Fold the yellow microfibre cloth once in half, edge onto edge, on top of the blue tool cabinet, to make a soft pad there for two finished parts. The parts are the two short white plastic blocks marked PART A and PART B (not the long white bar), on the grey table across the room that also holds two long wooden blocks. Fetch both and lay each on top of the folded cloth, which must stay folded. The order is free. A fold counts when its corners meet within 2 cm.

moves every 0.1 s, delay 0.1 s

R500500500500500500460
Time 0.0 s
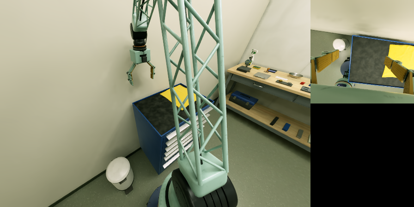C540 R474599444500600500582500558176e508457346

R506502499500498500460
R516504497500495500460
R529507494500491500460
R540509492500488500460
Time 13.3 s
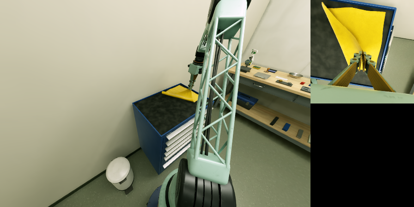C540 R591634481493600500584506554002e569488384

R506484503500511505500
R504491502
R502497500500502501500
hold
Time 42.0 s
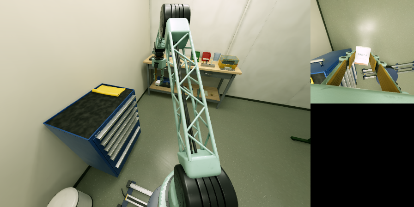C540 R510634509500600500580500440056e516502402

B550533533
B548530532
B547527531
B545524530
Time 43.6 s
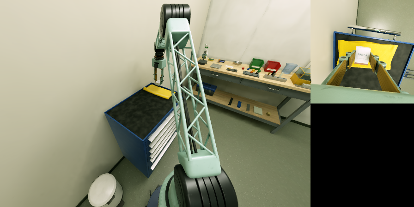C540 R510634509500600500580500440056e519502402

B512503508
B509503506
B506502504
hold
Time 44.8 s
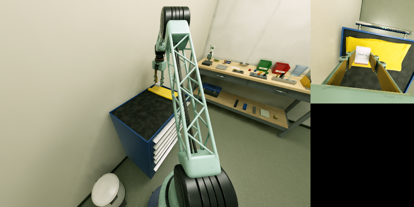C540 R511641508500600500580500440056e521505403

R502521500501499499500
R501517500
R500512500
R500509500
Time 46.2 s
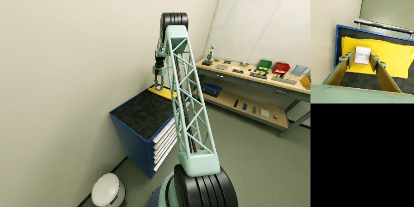C540 R511651508500600500581500441068e521509406

hold
hold
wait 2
R500499500
hold
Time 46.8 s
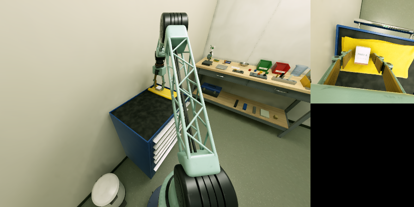C540 R511651508500600500581500441087e521509406

R500494500
R500486500
R500475500
R500466500
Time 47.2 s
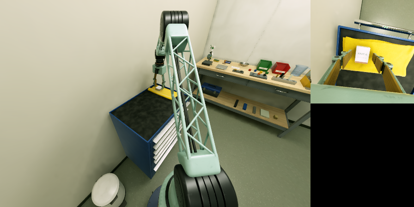C540 R511645509500600501581500441087e521506404

R500465500
R500470499
R500483500
R500493501
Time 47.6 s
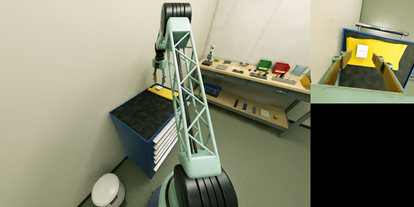C540 R511633508500600501581500441087e521501400

hold
hold
R500501499
hold
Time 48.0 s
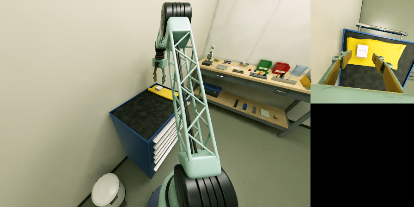C540 R511633508500600500581500441087e521501400

B496499498
B491498495
B486496492
B482494490
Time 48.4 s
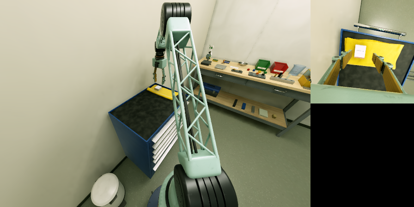C540 R511633508501600500581500441087e521501400

B478493487
B473492485
B469491482
B465488480
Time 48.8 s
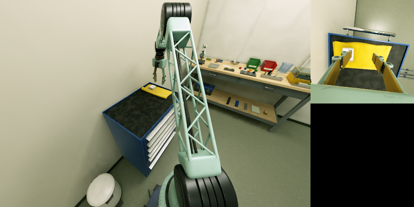C540 R511633508501600500581500441087e521501400

B461486478
B457485476
B454483474
B451480472
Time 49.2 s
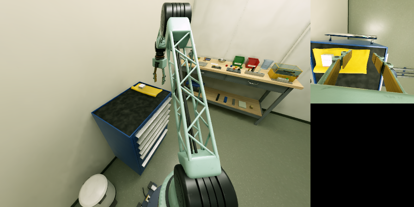C540 R511633508500600500581500441087e521501400

B448477470
B444475469
B442473467
B441470466
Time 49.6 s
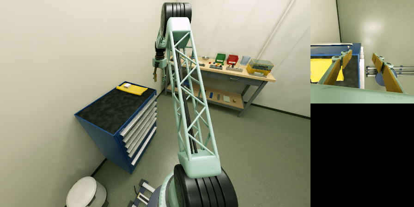C540 R511633508500600500581500441087e522501401

B440467465
B439464464
R500500500500500500500 B438462463
R500500500 B438460462
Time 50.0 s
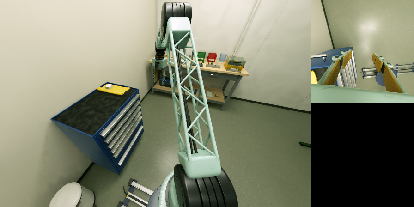C540 R511633508500600500581500441087e521501400

B438457462
B439455462
B440454462
B442452462
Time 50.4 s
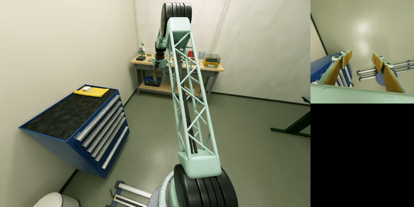C540 R511633508500600500581500441087e522501400

B444451462
B446450463
B448449463
B451450464
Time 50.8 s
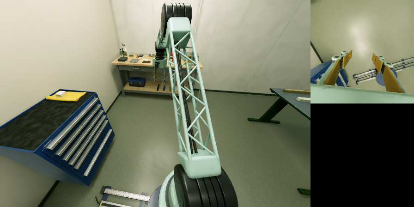C540 R511633508499600500581500441087e522501400

B454450465
B458450467
B460451468
B463453469
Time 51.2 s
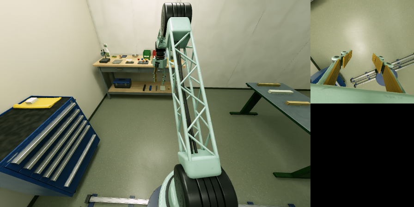C540 R511633508499600500581500441087e522501400

B467455471
B470458473
B473461475
B477463477
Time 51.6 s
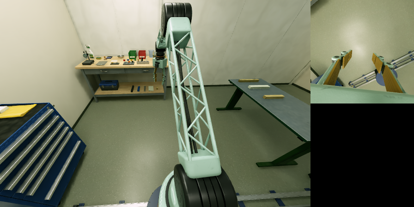C540 R511633508499600500581501441087e522501401

B479466479
B482471481
B485474483
B487477486
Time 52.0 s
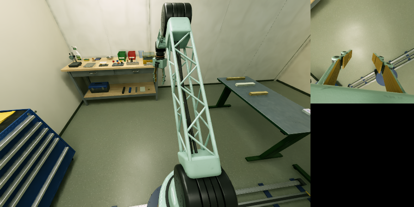C540 R511633508499600500581501441087e522501400

B490481488
B492485491
B494490494
B497494496
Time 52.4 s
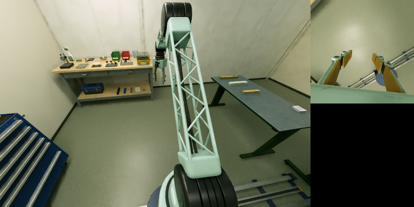C540 R511633508499600500581500441087e521501401

hold
B499497498
B497494497
B494490494
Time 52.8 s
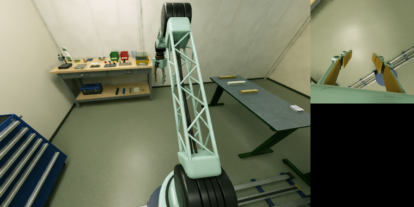C540 R511633508500600500581500441087e521501400

B493485491
B491481488
R501501501 B489478486
B488474484
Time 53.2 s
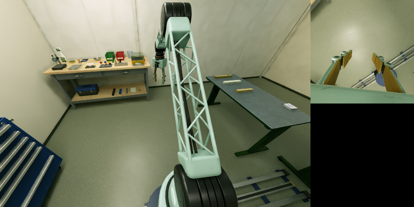C540 R511633509500600500581500441087e521501401

B486470482
B485466480
B484462477
B483459475
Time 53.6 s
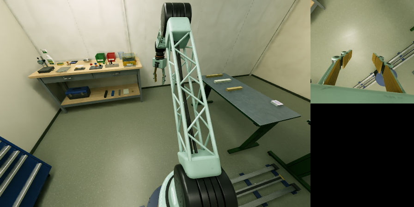C540 R511633508500600500581500441087e522501400

B483455474
B482451472
B482448471
B482445469
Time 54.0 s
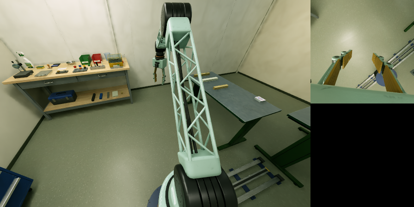C540 R511633509500600500581500441087e521501401

B483442467
B484438466
B484436465
B485434465
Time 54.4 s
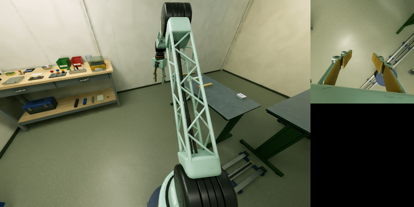C540 R511633508500600500581500441087e521501400

B488432464
B489430463
B490429462
B492428462
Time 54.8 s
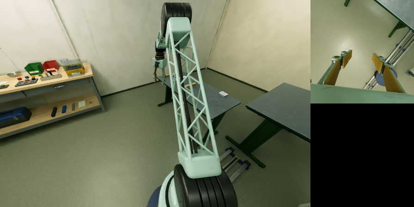C540 R511633509500600500581500441087e521501401

B495428463
B497428463
B498429463
B500430463
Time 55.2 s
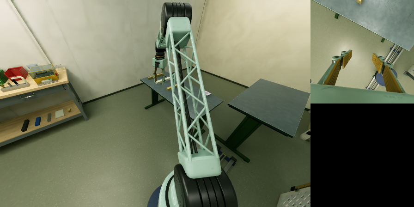C540 R511633508500600500581500441087e521501401

B503431464
B505432465
B506435465
B507438466
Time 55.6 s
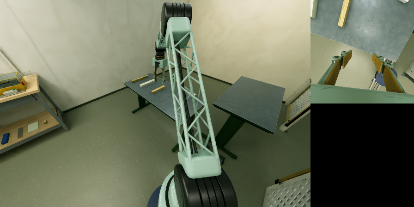C540 R511633508500600500581500441087e521502400

B508440468
B510443469
B511446471
B510450473
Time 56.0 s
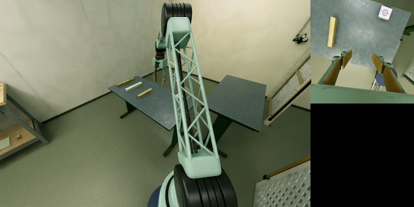C540 R511633508499600500581500441087e522501400

B511454474
B512458475
B510462478
B510466481
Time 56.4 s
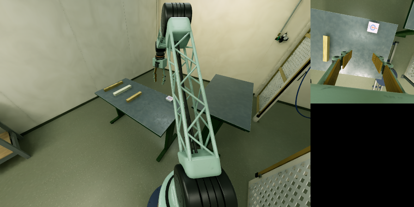C540 R511633508500600500581500441087e521502400

B510470482
B509474484
B508478487
B506482490
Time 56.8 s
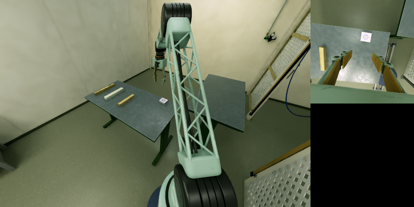C540 R511633508499600500581500441087e522501400

B505486492
B504490494
B502494496
hold
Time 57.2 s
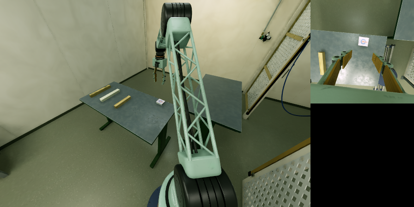C540 R511633508500600500581500441087e521502401

hold
hold
hold
hold
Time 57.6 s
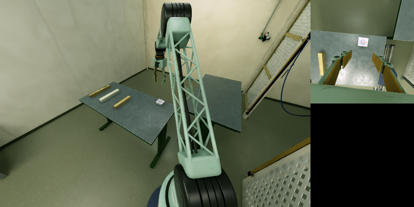C540 R511633508500600500581500441087e521501400

R502510502500500500540
R504521504500500500540
R506535507500500500540
R507544508500499500540
